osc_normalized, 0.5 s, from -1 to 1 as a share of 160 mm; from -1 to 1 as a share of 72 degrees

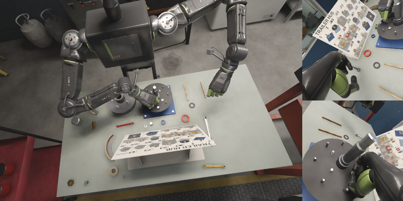R 283 81 924, -3 3 -100, 47 88 1, 1, tips 18 35 105, 18 60 107, 7 43 72, -10 40 64, -21 39 58. L 318 402 1015, 1 1 -100, -76 65 0, 8, tips 18 -30 106, 18 -63 108, 7 -43 74, -10 -40 66, -22 -39 60. Base. Camera 646 126 1761, -41 -5 -91, 13 98 -11

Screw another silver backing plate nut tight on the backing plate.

[-0.003, -0.001, 0.003, 0.006, 0.011, -0.562, 1.00, -0.013, -0.073, 0.046, -0.009, 0.059, 0.041, 0.000, 0.001, -0.001, 0.001, 0.000, 0.000, -0.001, -0.002, 0.001, -0.003, 0.004, -0.001, 0.000, 0.000, 0.000, 0.85, 0.000, 0.000, 0.000, 0.000, 0.000, 0.000, 0.000, 0.000, 0.000, 0.000, 0.000, 0.000, 0.000, 0.000, 0.000, 0.000, 0.000, 0.000]
